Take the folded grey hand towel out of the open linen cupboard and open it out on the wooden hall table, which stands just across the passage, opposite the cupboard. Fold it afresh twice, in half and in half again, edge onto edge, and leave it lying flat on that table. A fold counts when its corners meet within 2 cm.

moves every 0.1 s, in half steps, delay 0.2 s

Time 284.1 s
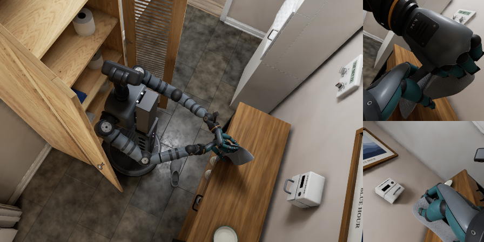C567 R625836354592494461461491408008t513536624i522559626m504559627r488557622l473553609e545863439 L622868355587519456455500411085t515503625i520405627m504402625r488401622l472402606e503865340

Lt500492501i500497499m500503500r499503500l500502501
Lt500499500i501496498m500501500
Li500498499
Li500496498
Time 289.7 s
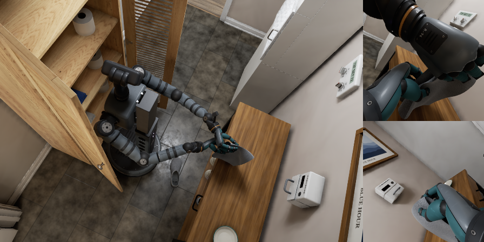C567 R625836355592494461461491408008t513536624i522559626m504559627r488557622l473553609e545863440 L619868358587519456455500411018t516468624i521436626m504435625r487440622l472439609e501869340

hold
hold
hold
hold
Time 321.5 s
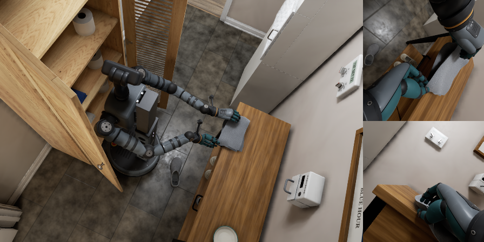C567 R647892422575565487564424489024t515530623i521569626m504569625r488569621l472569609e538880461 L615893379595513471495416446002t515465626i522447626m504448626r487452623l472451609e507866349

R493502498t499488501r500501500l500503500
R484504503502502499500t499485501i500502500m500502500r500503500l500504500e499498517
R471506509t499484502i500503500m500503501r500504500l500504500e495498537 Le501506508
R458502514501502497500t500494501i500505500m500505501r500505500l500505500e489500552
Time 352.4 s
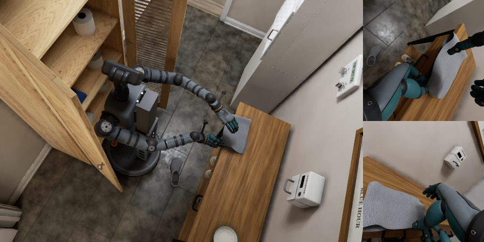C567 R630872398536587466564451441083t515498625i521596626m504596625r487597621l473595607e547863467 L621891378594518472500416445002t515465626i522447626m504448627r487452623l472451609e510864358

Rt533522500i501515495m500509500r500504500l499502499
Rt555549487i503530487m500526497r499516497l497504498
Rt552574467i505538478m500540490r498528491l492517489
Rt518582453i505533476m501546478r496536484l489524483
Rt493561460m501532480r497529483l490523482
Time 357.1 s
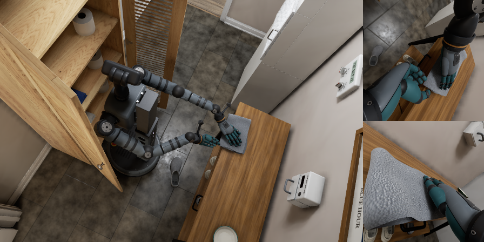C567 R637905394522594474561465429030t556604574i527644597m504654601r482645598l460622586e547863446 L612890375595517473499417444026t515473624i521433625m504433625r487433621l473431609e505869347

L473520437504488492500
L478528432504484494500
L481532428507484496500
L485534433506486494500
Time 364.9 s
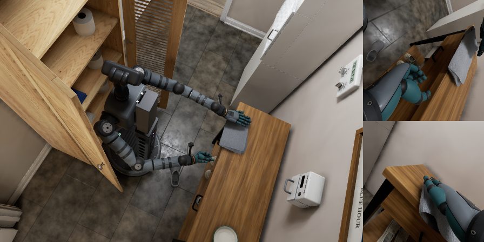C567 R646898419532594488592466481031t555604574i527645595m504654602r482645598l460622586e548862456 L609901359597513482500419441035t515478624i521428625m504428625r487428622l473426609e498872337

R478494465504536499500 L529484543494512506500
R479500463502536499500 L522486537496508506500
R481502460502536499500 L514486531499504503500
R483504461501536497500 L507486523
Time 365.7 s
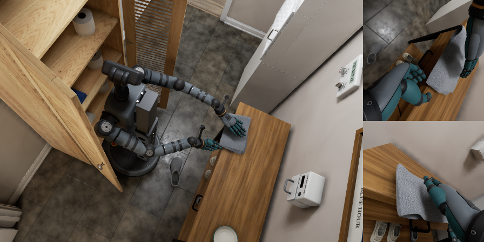C567 R640899404525594477571466438031t555604574i527645595m504654602r482645598l460622586e548862456 L618894372595517472498416445041t514481624i521425625m504425625r487425622l473423609e508865351

R487520481500510500500e497500465 L498476501t500498500i500503500m500503500r500503500l500502500e505496509
R492516488500506500500e498498473 L499480504t500499500i500501500m500501500r500504500l500504500e504494513
R492514494 L501488508t500496500i500503500m500502500r500504500l500503500e507496517
R493508498 L504494511t500497500i500503500m500504500l500504500e507496523
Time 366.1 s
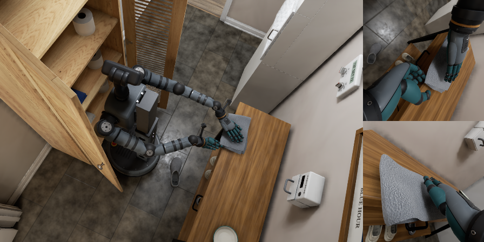C567 R638903399523594474563466430031t555604574i527645595m504654602r482645598l460622586e547863449 L619889372595517472499417445033t515475624i521428625m504428625r487429622l473427609e509865352

R494506502 L503498516e509496527
R494504500 L502500514i500503500m500504500e508496525
L501500508t500498500i500501500m501500500r500503500l500503500
R494500500m500499501 Lt500493499i500503500m500501500
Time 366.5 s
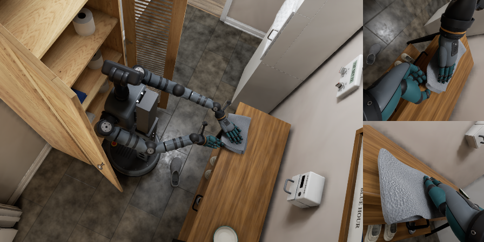C567 R638905398522594474562466430031t555604574i527645595m504654601r482645597l460622586e547863448 L620888376595517472499416445026t516473624i521431625m504432625r487432622l473431609e510864357

Lt500501500i500499500r500501500l500501500
Lt500497499i500502500m500502500r500503500l500503500
Lt499504501i500500501m500501500r500498500l500498500
Rm500498501r500499500
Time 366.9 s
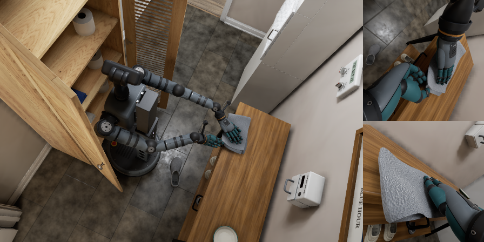C567 R638905398523594474562466430031t555604574i527645595m504654601r482645597l460622586e547863448 L621889376595517472498417445022t515470623i521433625m504433625r487436622l473434609e510864357

L495498497
L494498496
hold
Rm500498502
Rm500498503
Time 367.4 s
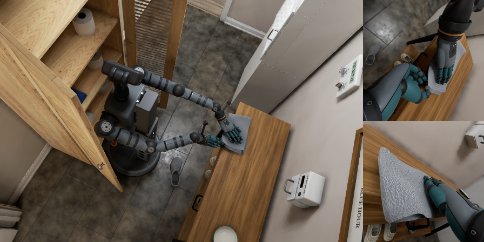C567 R638905398522594474563466430031t555604574i527645595m504654601r482645597l460622586e547863448 L621889376595517472498417445025t515473624i521433626m504434625r487433622l473431609e510864357

hold
Rr501500501 L494500500t500502500i500498499m500497500r500498500l500498500
R494502500 L491504499501500502500
R490502501502500499500 L491506497t500503500i500497500m500497500r500497500l500497500
R484500501m501498503r500499501 L490504495e499498492
R479502500e497514524 L490502495e501494489
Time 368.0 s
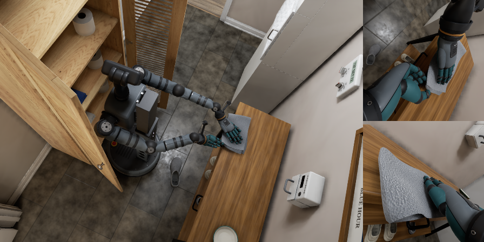C567 R638905398523594474562466430031t555604574i527645595m504654601r483645597l460622586e547863448 L620889376594517472499417445028t515474624i521431625m504431625r487431622l473429609e510865356

R476500497e498510526 L492498496e500494494
R474500498e497510524 L493498498
R476500497m499497503e497508522 L495498497
R480502498r499499501e498504513
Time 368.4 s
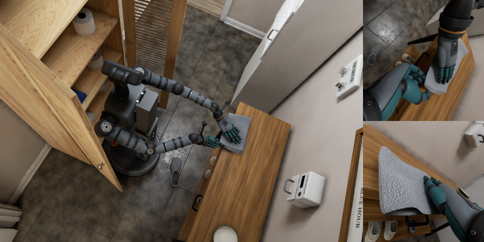C567 R635905398523594475563466430031t555604574i527645595m506654601r483645597l461622586e546867455 L619890375594518472499417445031t515476624i521430626m504430625r487430622l473428609e509865354

Rm498497503
hold
Rm498497504r498500501
hold
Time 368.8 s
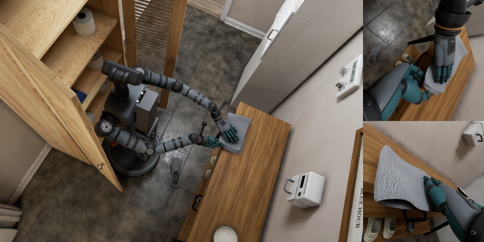C567 R633905398523594474563466430031t555604574i527645595m505654601r483645597l461622586e546868458 L619890375594518472499417445031t515476624i521430626m504430625r487430622l473428609e509865353

Lt500498500i500501500r500503500l500503500
L499498503t501494499i500504499m500501500r500506500l500506500
L502500506t500496500i500504500m500503500r500503500l500503500
Rr500499500 L503500510t500496500i500505500m500505500r500503500l500503500
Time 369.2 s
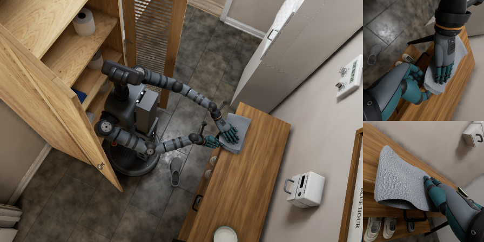C567 R633905398523594474563465430031t555604574i527645595m505654602r482645598l461622586e546868458 L619890375594518472499417445029t515474624i521431626m504430625r487432622l473430609e509865354

Rr500499499 L501500510t500497500i500504500r500504500l500504500
Rr500500499l499501499 L501500508t500496500i500505500m500505500
Rm498497503r500499499 L499502504t500496500i500505500m500505500r500505500l500505500
Rm498497502r500499499 L497502505i500505500m500505500r500504500l500504500e501504516
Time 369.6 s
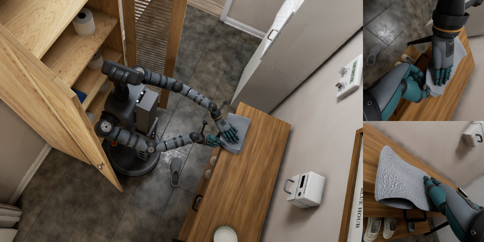C567 R633905398523594474563465430031t555604574i527645595m505653602r482644599l460623585e546868458 L620890377594518472499417445019t515470624i521437625m504435625r487437622l473435610e510863356

Rm498497502r500499498 L495502504t500496500i500506500m500505500r500505500l500506500e502506514
Rr500500497l500499501 L495504504500502500500t500496500i500506500m500505500r500505500l500506500e502500508
Rr500502493 L497502503t500496500i500506500m500505500r500505500l500506500
R494500500r500503494 Lt500495500i500506500m500505500r500505500l500506500
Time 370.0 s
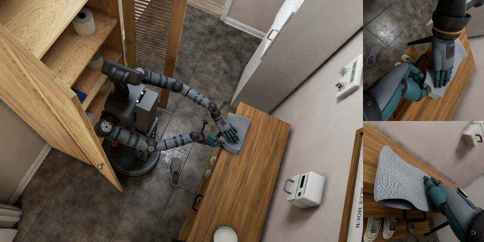C567 R633905398523594474563465430031t555604574i527645595m504653602r482644598l460623585e546868458 L620891378594518472499417445009t515466624i521443626m504442625r487443622l473441610e510864358

R494500500502502499500r500501498 Lt500495500i500507499m500505500r500505500l500506500
Rr500500503 Lt500493499i500508498m500505500r500505500l500506500
Rr500499504 Lt501492499i500508498m500505500r500506500
Rr500498504 Lt501496499i500504499m500506499
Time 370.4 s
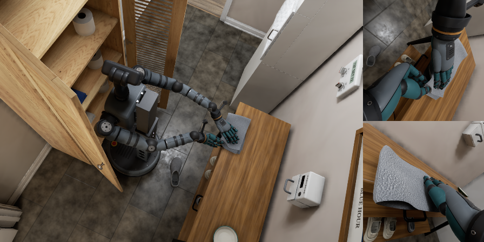C567 R633905398523594474562465430031t555604574i527645595m504653602r482646594l460623585e546868458 L621891379594518471499417445003t514465625i521446626m504447626r487448622l473449610e510864358

Rm499498503r500499502l501499501 Lt501493498i499505498m500503498
Lt501486496i499509497m500504498
Rm500498503 Lt502480494i499511496m501505497
Lt502479493i499513495m501506497
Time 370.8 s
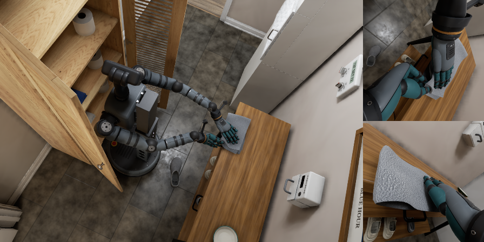C567 R633905398523594474562465430031t555604574i527645595m504653602r482645597l460623584e546868458 L620891379594518471499417445001t515464626i522447626m504448626r487453622l473451610e510864358

hold
R494500500l500499502
R493490498503500501500 L496498499499500498500
R494478500503496503500 L495496497499498498500
R495468512503490501500l500498502 L492494496
R498466526502484499500m500499500 L492492494i498511496
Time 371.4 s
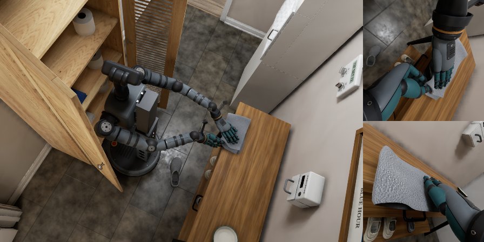C567 R632904398523594475563466430030t555604574i527645595m504653603r482645597l461623585e546867459 L620891379594517472499416445001t515463625i522448626m504447627r487453622l473451610e510865358

R500476540500478500500m500501498l500500499 L491492492
R503488547500474500500m500502498 L491490492
R505502553500476500500m500502498 L489490491
R507510553500478500500 L489490491
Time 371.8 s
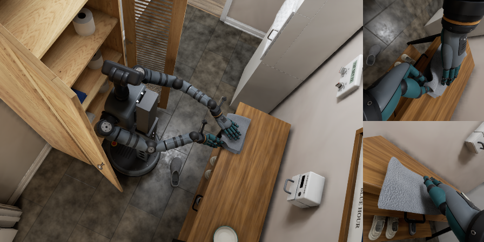C567 R633899405525594479572467439030t555604574i527645595m504652603r482645597l461622586e546866465 L620890377595517472499416445001t514463625i522448626m504447626r487453622l473451610e510865356

R505516549500480500500l500501500 L493492492
R504520539500482500500 L494494494
R502522527502488499500 L494496496
R499520517501494497500l500500499 L494498496
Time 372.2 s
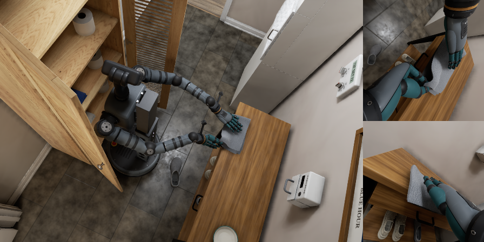C567 R635901416528594483581467452031t555604574i527645595m504653602r482645597l460623585e544868470 L619888376595517472499416445001t514463625i522448626m504447626r487453622l473451610e509865353

R498516507l500499500
R496512499e503494497
R496508489m502499501 L494500496
R496504480m501499502l499502497 L493500492
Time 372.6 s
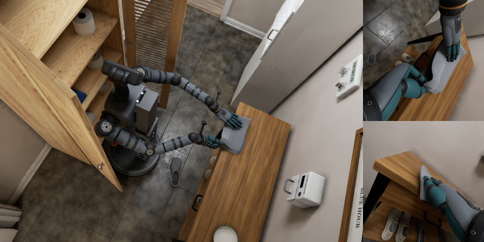C567 R636906419530594484583466456031t555604574i527645595m503654601r482645597l461621587e544869471 L618887375595517472499416445001t514463625i522448626m504447626r487453622l473451610e509865353

R493502471l500499500 L494500487
R492502469m501498503r500499501l499503495 L493498485
R491502467 L491498486
R489502468m500497503l498504493 L491498486
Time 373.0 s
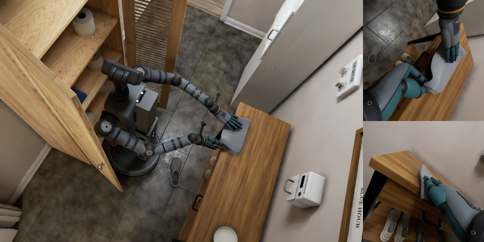C567 R636906415531594484583465456032t555604574i527645595m505655600r483645597l461620589e544869468 L618888373595517472499416445001t514463625i522448626m504447626r487453622l473451610e508866351

R490502470t500500501r499499501l498503494 L492500488
R491504473t499500501l499500499 L492498490
R492504482t500500501r498499501l500499500
Rm498497503
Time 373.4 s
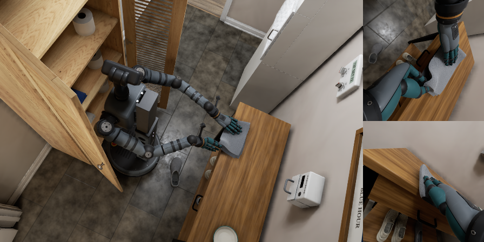C567 R635906409531594484583465456031t556604574i527645595m506654601r483645597l460622586e545869464 L616888370595517472499416445001t514463625i522448626m504447626r487453622l473451610e507866349

Rl500499500
Rt499500500l500503495
Rm498497503r499499501l499504494
Rm497497503l499504493 L496500499
Rl500501497
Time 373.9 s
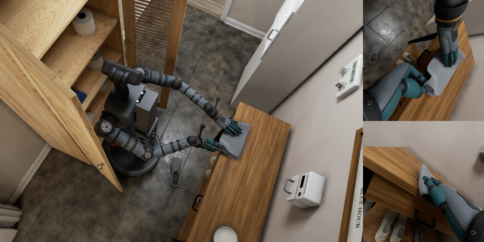C567 R635906408531594484583465456031t555604575i527645595m505654601r482645597l461621588e545869463 L616887370595517472499416445001t514463625i522448626m504447626r487453622l473451610e507866349

Rm497497504l500500499
Rt499500500l500499500 L497498499
Rt498501500l500499500
Rt498501500l499503496
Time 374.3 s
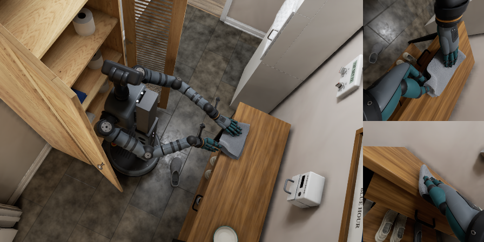C567 R635906408531594484583465456031t554604574i527645595m504653602r482645597l461620589e545869463 L616888370595517472499416445001t514463625i522448626m504447626r487453622l473451610e507866349

Rt498501500r500500502l499504494
Rt501500500l499504493
Rl500501497
R495500497t502499500r501499501l500500499
R493480498501500502500l500499500 L496496499
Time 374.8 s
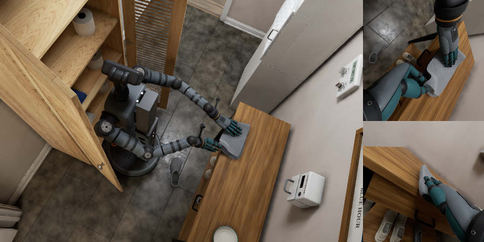C567 R635906408531594484583465456030t554605574i527645595m504653602r482645598l460622587e545869463 L616888370595517472499416445001t514463625i522448626m504447626r487453622l473451610e507866349

R489456499499502498500m499497503r501500501l499502497 L496492499
R485434492498510492500t501500500l499503496 L498484501
R484422484494518489500m501502498r500501499 L497478503
R483420480494522487500m501503497 L497476505
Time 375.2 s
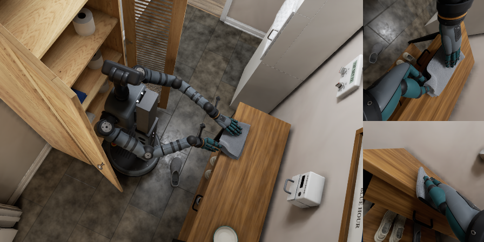C567 R634900408532593483582464456029t555604574i527645595m503651605r483644598l461620589e545867467 L616887370594517472499416445001t514463625i522448626m504447626r487453622l473451610e507865348

R484422478492522490500e504482513 L500474506e509494516
R486426477493520492500m501501499 L501472508e512498523
R487434479494516494500 L498478507e509498520
R492460488496508495500 L499486503
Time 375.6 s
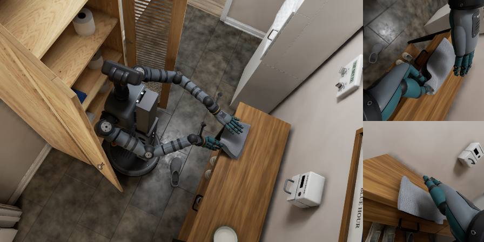C567 R631880403536589471569454444031t556604574i527645595m504653602r483645598l460621588e546863471 L617880372595517472499416445001t514463625i522448626m504447626r487453622l473451610e508864350

R494486496
hold
hold
L496498499
